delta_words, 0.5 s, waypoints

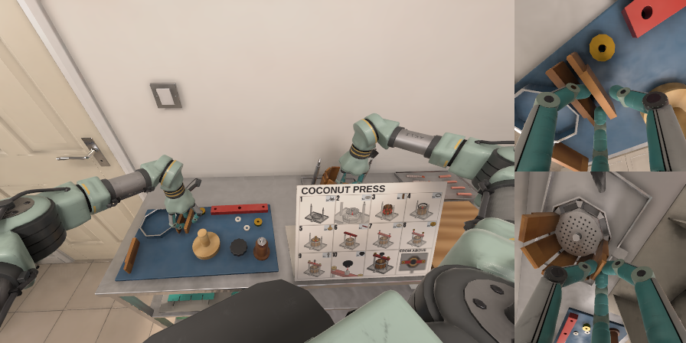R 325 508 499, 1 100 7, -6 7 -100, 4, tips 0 -13 147, 9 5 145, -4 5 145. L -255 591 398, 0 100 0, 100 0 -1, 30, tips 0 23 146, 20 -11 146, -20 -11 147. Base. Head -24 41. Camera 634, 0 66 75, 100 0 0

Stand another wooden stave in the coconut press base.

R right 1 down 10 close 4t499513493i498494498m504489495 L right 0 close 1t500500500i500500500m500500500 B500500500 E502499
